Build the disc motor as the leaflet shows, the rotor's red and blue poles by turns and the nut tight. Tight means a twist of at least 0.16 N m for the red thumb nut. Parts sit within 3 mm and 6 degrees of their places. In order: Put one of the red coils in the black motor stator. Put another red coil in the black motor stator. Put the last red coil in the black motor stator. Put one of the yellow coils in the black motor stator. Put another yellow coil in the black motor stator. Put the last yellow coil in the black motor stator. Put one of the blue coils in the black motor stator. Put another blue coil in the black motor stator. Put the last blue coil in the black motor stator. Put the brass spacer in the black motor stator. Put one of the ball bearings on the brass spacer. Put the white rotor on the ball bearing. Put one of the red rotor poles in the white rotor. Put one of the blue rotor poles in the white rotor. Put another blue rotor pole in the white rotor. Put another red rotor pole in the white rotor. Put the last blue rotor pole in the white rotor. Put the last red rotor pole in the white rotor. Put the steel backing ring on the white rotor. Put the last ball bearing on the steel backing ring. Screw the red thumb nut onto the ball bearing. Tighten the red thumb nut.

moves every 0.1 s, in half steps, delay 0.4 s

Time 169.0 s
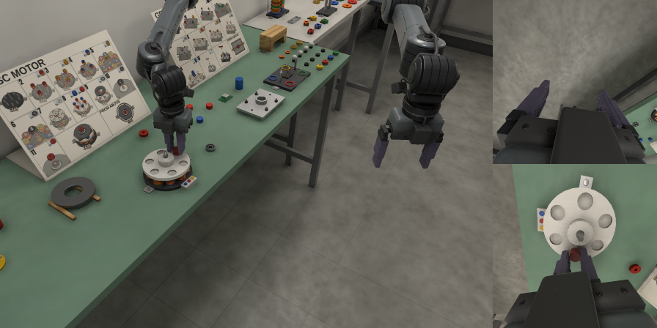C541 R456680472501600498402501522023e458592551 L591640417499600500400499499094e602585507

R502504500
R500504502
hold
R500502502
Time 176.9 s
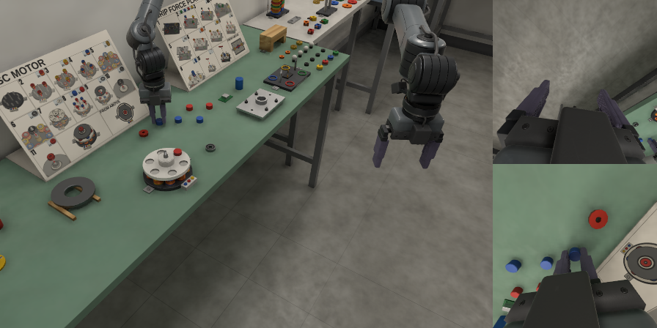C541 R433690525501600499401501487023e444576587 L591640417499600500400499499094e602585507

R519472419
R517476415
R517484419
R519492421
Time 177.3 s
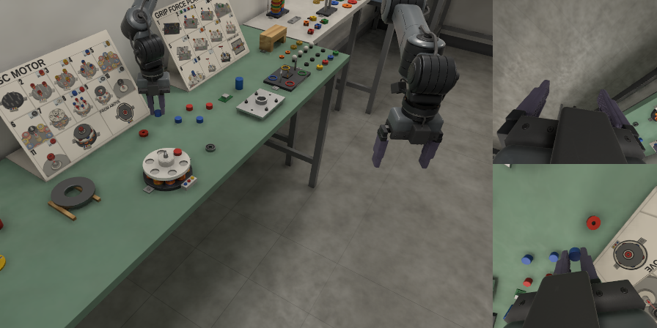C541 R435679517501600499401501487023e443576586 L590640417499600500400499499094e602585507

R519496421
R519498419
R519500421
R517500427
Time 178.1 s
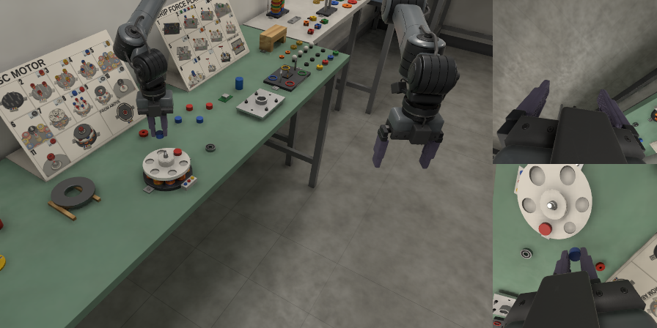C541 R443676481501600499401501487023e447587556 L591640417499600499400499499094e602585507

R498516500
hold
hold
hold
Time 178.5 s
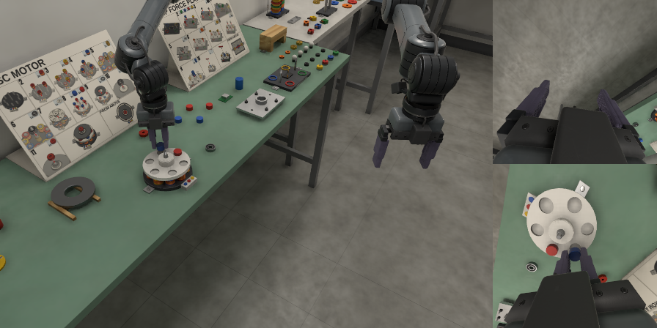C541 R444680474501600499401501487023e447588549 L591640417499600499400499499094e602585507

R500502500
R502504500
R502506500
R500506500
R500504500
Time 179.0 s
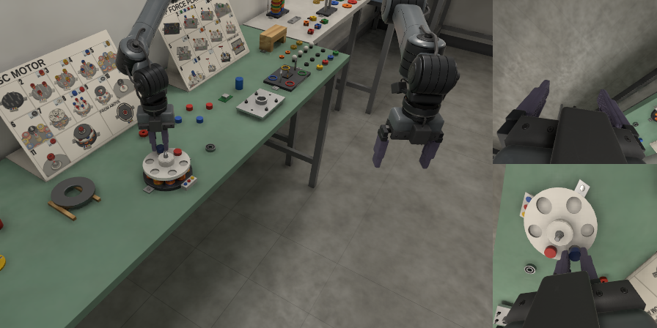C541 R444681474501600499401501487023e447588549 L590640417499600500400499499094e602585507

R500504500
R500506500
R500506500
hold
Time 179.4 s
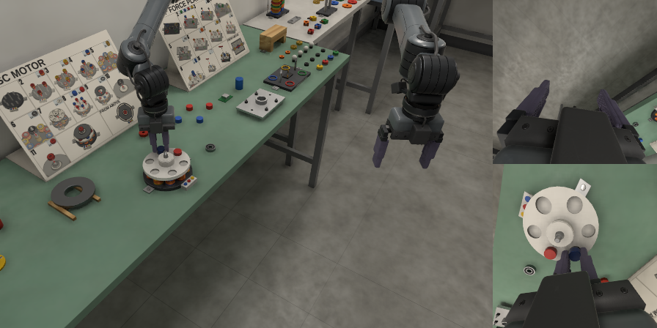C541 R444682474501600499401501487023e447588549 L590640417499600500400499499094e602585507

hold
hold
R500502500
R500504502
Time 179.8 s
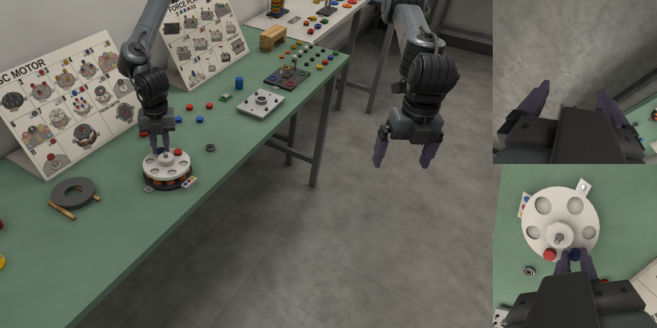C541 R444683474501600499401501487023e447588548 L590640417499600500400499499094e602585507

R502504502
R502504502
hold
hold
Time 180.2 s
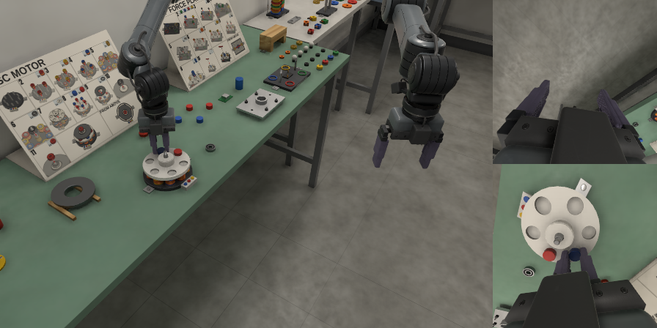C541 R444683474501600499401501487023e447588548 L590640417499600500400499499094e602585507

R500502500
R500500500500500500514
R500500500500500500507
hold
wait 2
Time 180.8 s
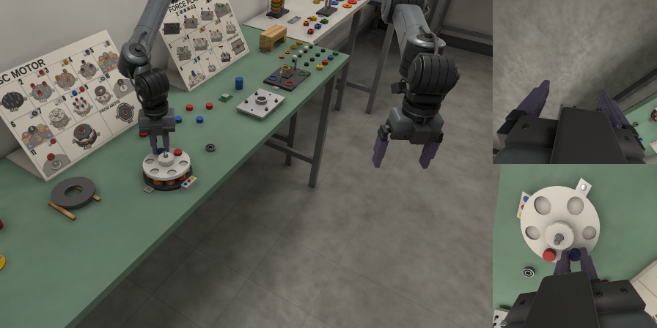C541 R444683474501600498401501487023e447588548 L590640417499600500400499499094e602585507

hold
R500498500
R500492500
R500484502
R500478500
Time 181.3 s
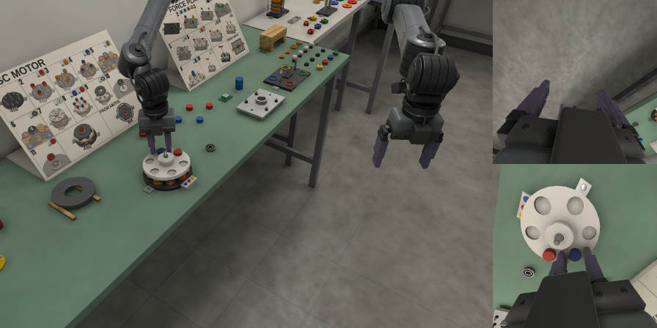C541 R444683474501600499401501487030e447588548 L590640417499600500400499499094e602585507

R500476498
R500478496
R498484498
R498492500
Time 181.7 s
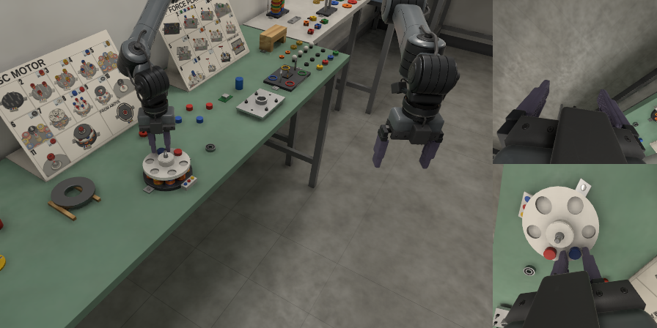C541 R444681475501600499401501487030e447588549 L590640417499600500400499499094e602585507

R500498500
hold
hold
R503500514500502500500
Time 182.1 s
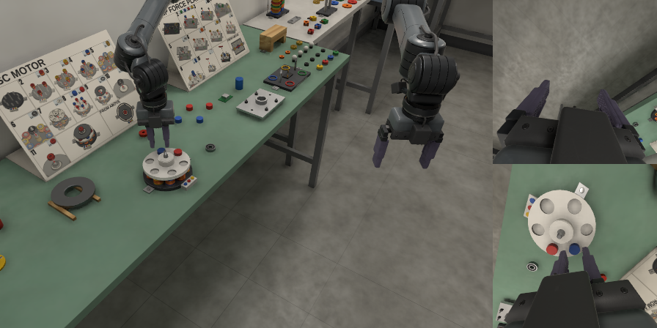C541 R444677474501600498401501487030e447588550 L590640417499600500400499499094e602585507

R504498530500506500508
R505500548500508500500
R504502560500510500500
R502504570500514500500
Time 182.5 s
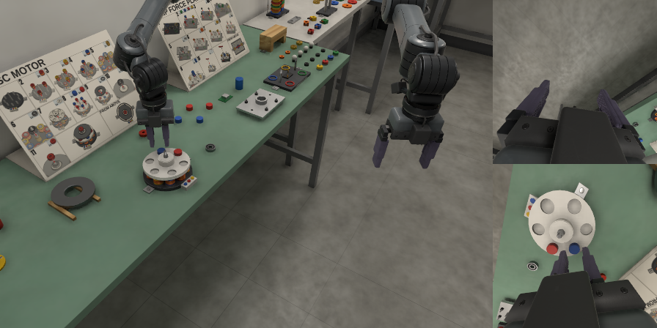C541 R444676475501600498401501488030e448588551 L590640417499600499400499499094e602585507

R503504578500514500500
R503502584500514500500
R501502586500514500500
R503502586500514500500
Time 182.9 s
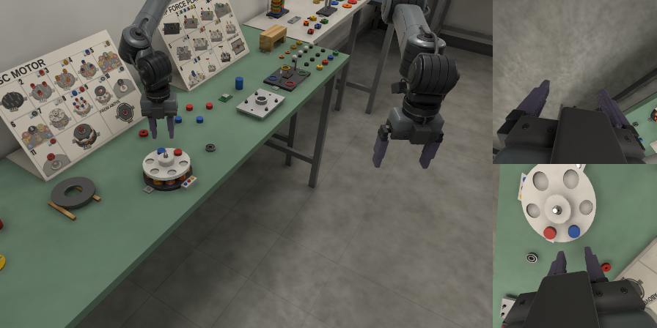C541 R445677488501600498400501496038e448587563 L590640417499600500400499499094e602585507

R505500582500514498500
R507498580500514498500
R507498576500516500500
R509506574500514500500
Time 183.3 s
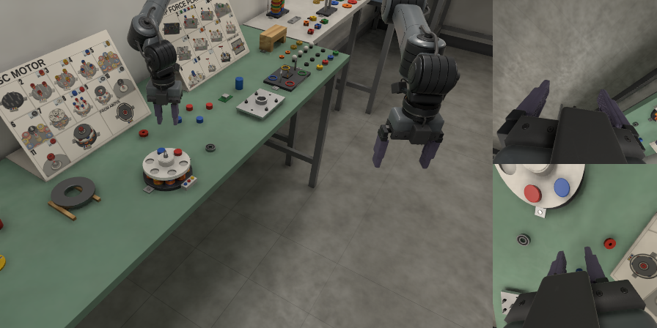C541 R446677507501600498400501507038e450582581 L590640417499600500400499499094e602585507

R508516566500512500500
R503530544
R501540520500504500500
R500536504
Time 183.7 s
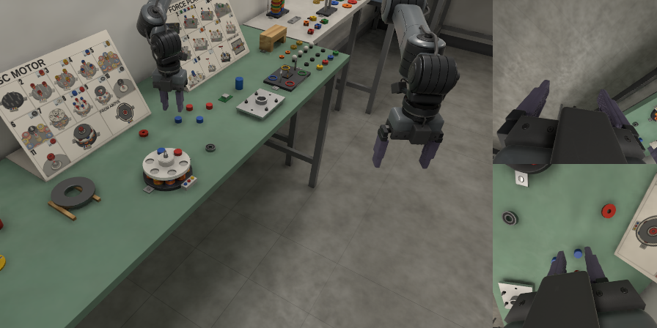C541 R448677524501600498402502518038e453575595 L590640417499600500400499499094e602585507

R500526500
R500514500
hold
hold
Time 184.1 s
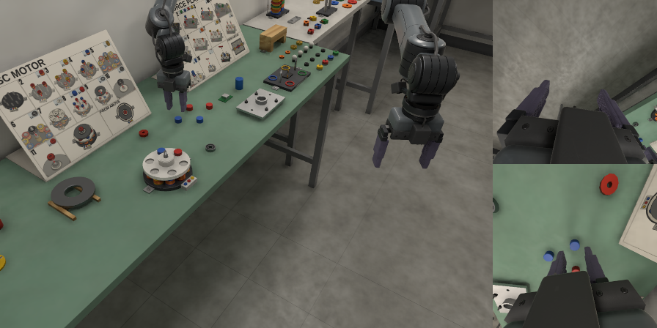C541 R448685530501600498402502522038e454574597 L590640417499600500400499499094e602585507

R500508500
R500516500
R502520498
R502522498
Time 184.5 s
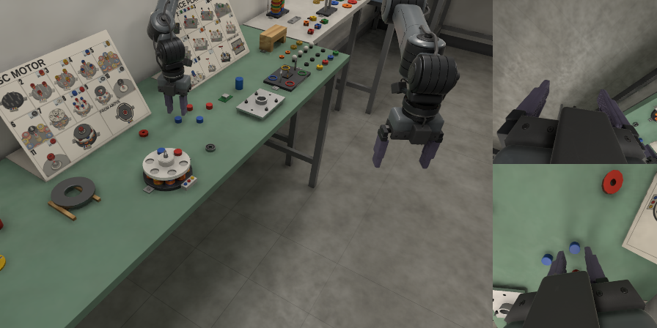C541 R448686530501600498402502522038e454575597 L590640417499600500400499499094e602585507

R502520498
R502516500
hold
hold
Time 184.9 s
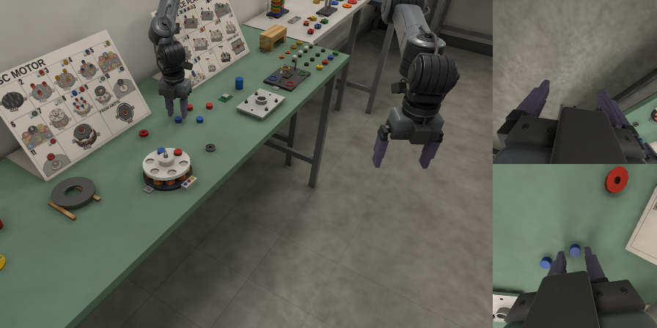C541 R448691530501600498402502522038e454576595 L590640417499600500400499499094e602585507

hold
R498500500500500500481
hold
R500500500
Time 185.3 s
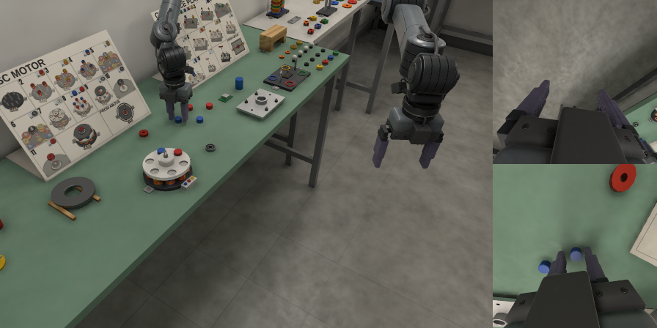C541 R448693530501600498402502522038e454577594 L591640417499600500400499499094e602585507

hold
hold
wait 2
R500500500500500500495
hold
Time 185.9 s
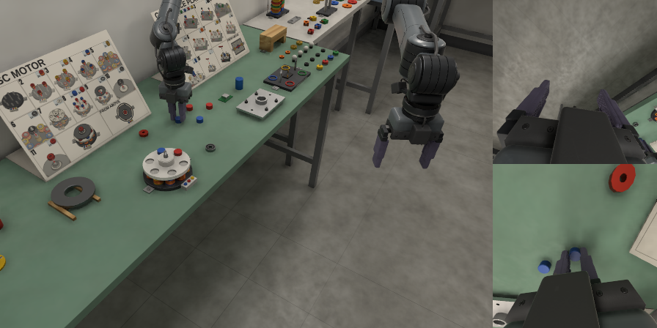C541 R448693530501600498402502522023e454577594 L590640417499600500400499499094e602585507

hold
R500484500
R500468498
R498452494
R493442482
R485450457500502500500
R480466431
R481472415502504500500
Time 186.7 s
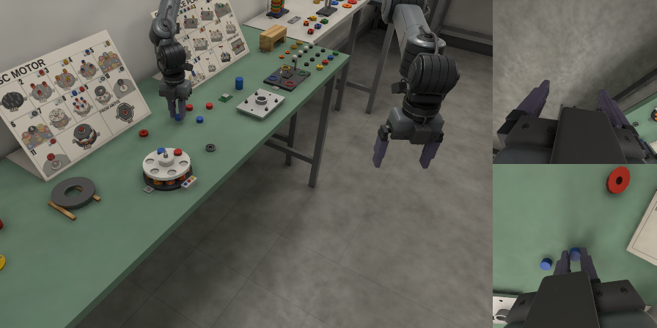C541 R448688529501600498402502522023e454575596 L590640417499600500400499499094e602585507

R483474413
R483478417500504500500
R481484419
R477492419500502500500
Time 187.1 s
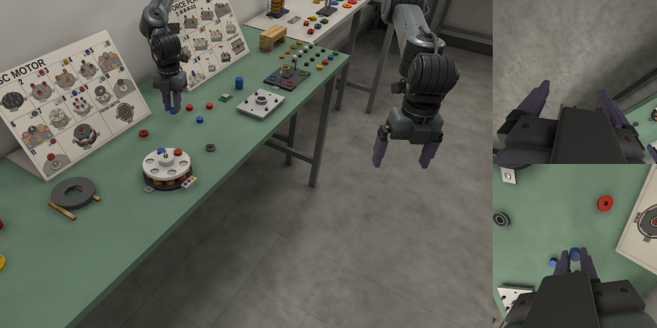C541 R445678518501600498403501523023e454580589 L590640417499600500400499499094e602585507

R475498417500504500500
R473502416
R471502416500504500500
R469500416
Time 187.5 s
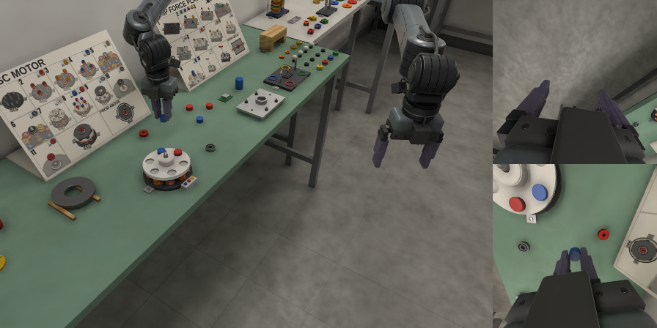C541 R441674499501600498403502526023e453587572 L590640417499600500400499499094e602585507

R473500418500502502500
R489502417500502502500
R511502417
R536500428500502500500
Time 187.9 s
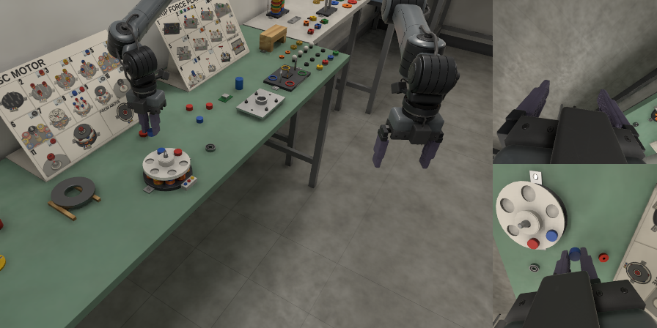C541 R434674481501600498404502529023e450589552 L590640417499600499400499499094e602585507

R551502445
R550512459
R534524472
R517526483
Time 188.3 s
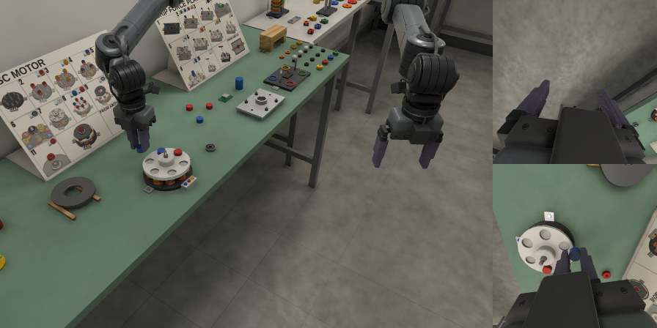C541 R434674462501600499405501530023e450588536 L590640417499600499400499499094e602585507

R506522494
R500512500
R498504500
hold
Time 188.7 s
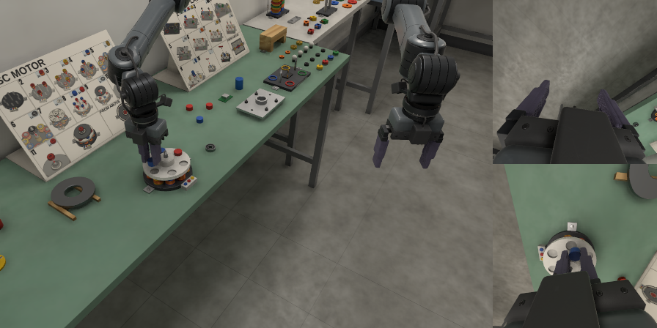C541 R443678454501600499405501530023e453588530 L591640417499600499400499499094e602585507

hold
R500500498
R500502496
R502502496
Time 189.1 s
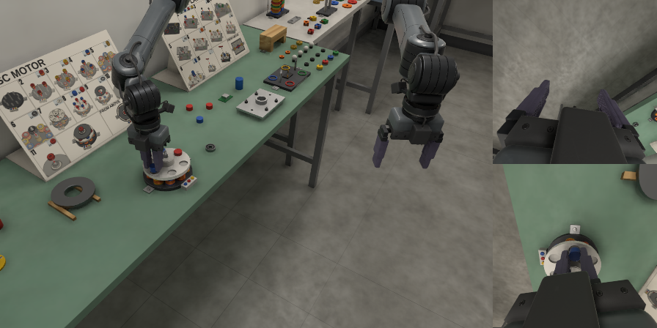C541 R443681454501600499405501530023e453588529 L590640417499600500400499499094e602585507

R502504498
hold
R500504500
R500504500
R500504500
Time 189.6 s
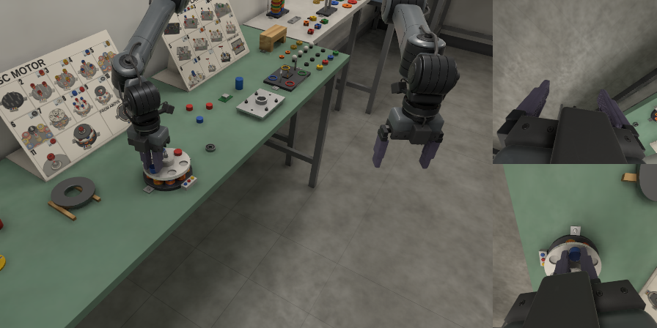C541 R443681453501600499405501530023e453588528 L590640417499600500400499499094e602585507

R500504498
hold
hold
hold
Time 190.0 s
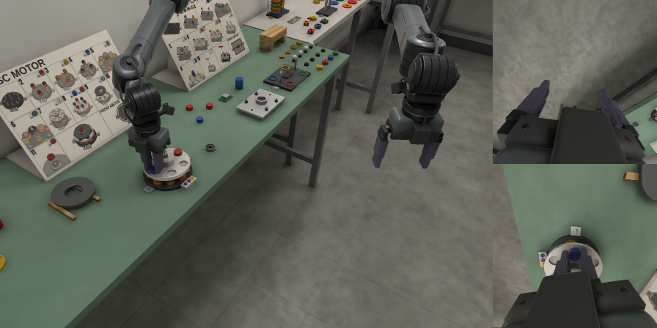C541 R443682453501600499405501530023e453588528 L590640417499600500400499499094e602585507

hold
R500502500
R498504498
R498504498
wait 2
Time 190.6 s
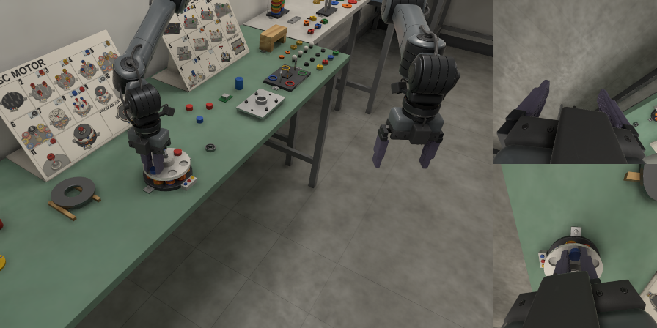C541 R443682453501600499405501530023e453588528 L590640417499600500400499499094e602585507

hold
R500498500498500500515
R500498500498500500507
hold
hold
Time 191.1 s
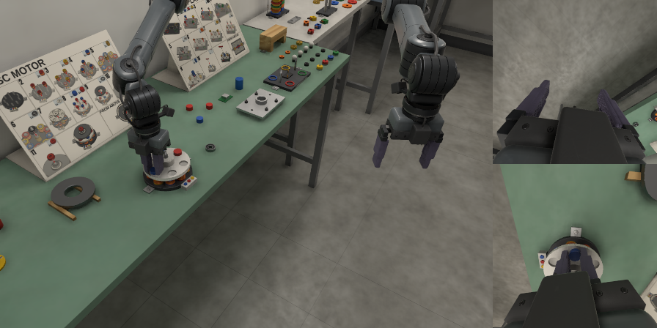C541 R443683453501600499405501530023e453587527 L591640417499600500400499499094e602585507

hold
R500492500
R500482500
R500470500
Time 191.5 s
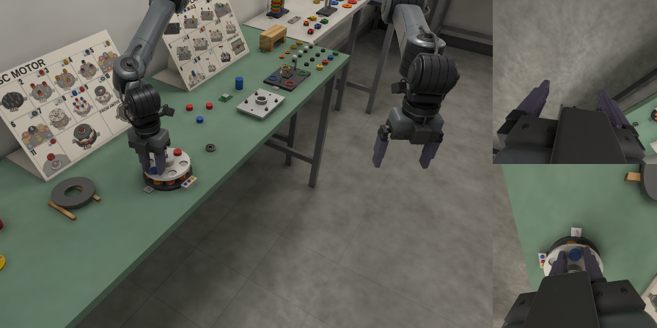C541 R443683453501600498405502530038e453588528 L590640417499600500400499499094e602585507

R500462502
R498464500
R498470500
R498478502
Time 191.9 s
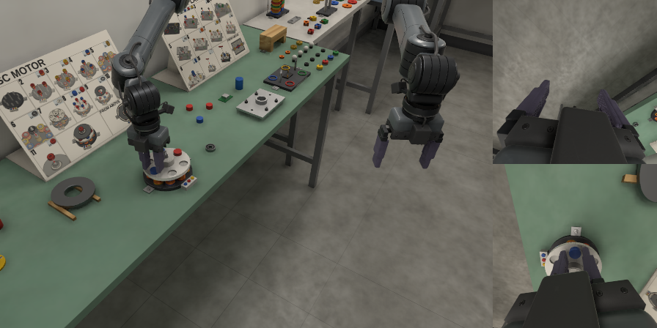C541 R443679453501600498405502530030e453588529 L590640417499600500400499499094e602585507

R500484502
R500492502
hold
hold
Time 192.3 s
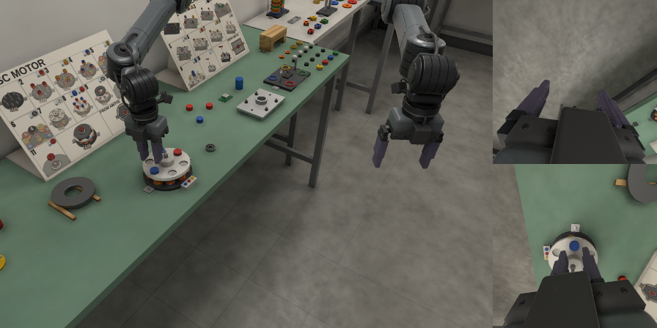C541 R442672453501600498405502530030e454589531 L590640417499600500400499499094e602585507

R503502516500498500500
R504502534500496500508
R505500554500494500500
R508498568500492500500
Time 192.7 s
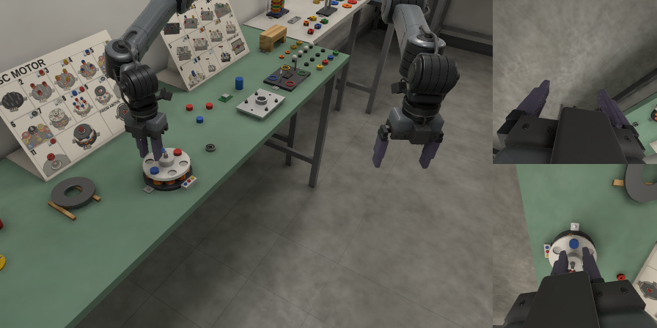C541 R442671453501600498405502530030e454589531 L590640417499600500400499499094e602585507

R511500583502490500500
R512502593502490500500
R510506594500490500500
R510510594500488500500
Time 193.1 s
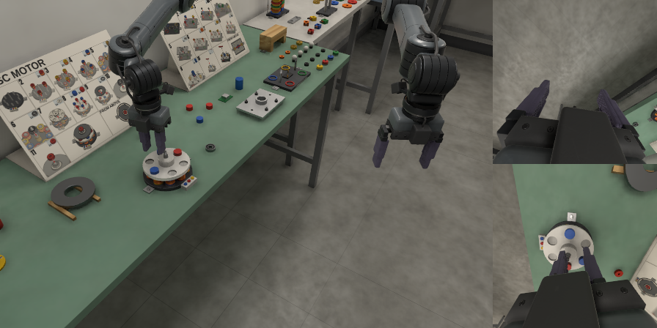C541 R444671464501600498403502526038e455591542 L590640417499600500400499499094e602585507

R510510592500488500500
R512510589500488500500
R512508589500488500500
R512506589500486500500
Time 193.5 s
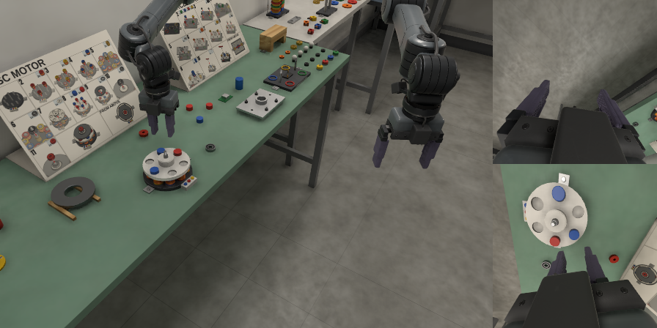C541 R446672485501600498402501518038e455591561 L590640417499600500400499499094e602585507

R512508591500486498500
R514508591500488498500
R514506591500488500500
R514506593500488500500
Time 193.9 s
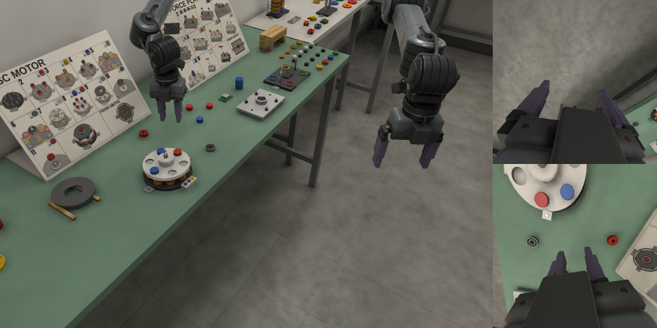C541 R449673505501600498400501508038e453584581 L590640417499600500400499499094e602585507

R512508591500488500500
R509510588500488500500
R511512583500488500500
R509518578500488500500
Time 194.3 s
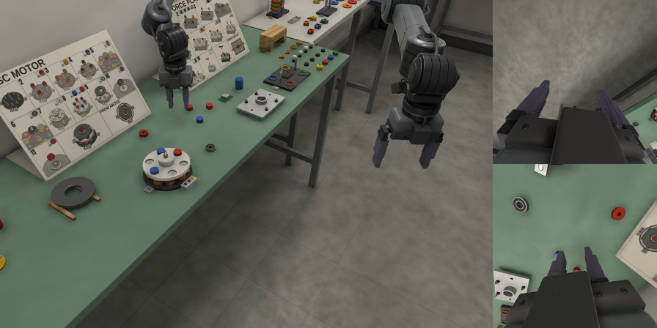C541 R452675526502600499400502498038e450572597 L590640417499600500400499499094e602585507

R505530556500492500500
R502540530
R503536510500498500500
R500526502
